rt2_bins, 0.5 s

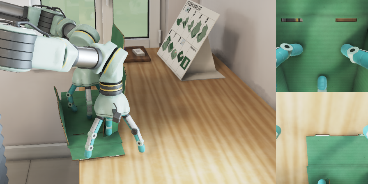R 565 -253 809, 0 0 -100, -90 43 0, 142, tips 0 -82 147, 71 41 147, -70 40 147. L 503 32 797, 0 0 -100, 82 57 0, 74, tips 0 45 146, 39 -23 146, -39 -22 146. Base. Camera 495 -1341 1355, 12 93 -34, 99 -13 0

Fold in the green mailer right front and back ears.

0 115 146 132 128 129 118 0 128 128 128 128 128 128 128 128 128 128 128 128 128 128 128 122 128 128 128 128 129 128 128 128 128 128 128 128
